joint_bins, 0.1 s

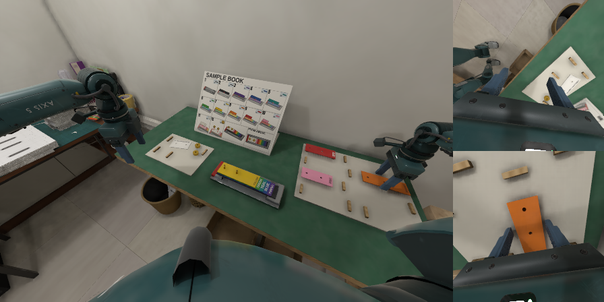R joints 53 88 -69 73 -87 75 -70, 353 -634 910, 0 0 -100, 82 -58 0, 66. L joints 94 43 -91 88 -87 92 -53, 515 224 1032, 0 0 -100, 99 -14 0, 80. Torso joints 434. Base. Camera 111 -13 1367, 72 -11 -68, -16 -99 0

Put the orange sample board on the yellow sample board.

127 127 127 127 128 126 127 153 128 128 128 128 128 128 128 186 128 128 128 128
